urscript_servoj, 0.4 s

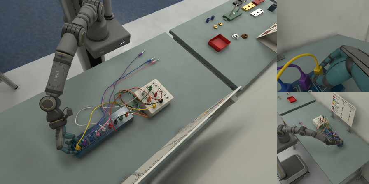R joints 46 73 -7 42 -98 -34 148, 612 -429 69, 66 39 -65, 54 -84 4, 11, tips 15 23 104, 13 55 105, 5 38 53. Torso joints 576. Base. Camera 804 -329 747, -33 36 -87, 62 78 10
servoj([0.8034, 1.2826, -0.1195, 0.7368, -1.7158, -0.5889, 2.5917])
rq_move(221)
set_thumb([0.015, 0.023, 0.104])
set_index([0.013, 0.055, 0.105])
set_middle([0.005, 0.038, 0.053])
set_torso([0.576])
set_base([0.000, 0.000, 0.0000])

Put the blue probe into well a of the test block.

servoj([0.8296, 1.2574, -0.1713, 0.6957, -1.7607, -0.6590, 2.6793])
rq_move(212)
set_thumb([0.014, 0.021, 0.104])
set_index([0.013, 0.057, 0.105])
set_middle([0.005, 0.037, 0.059])
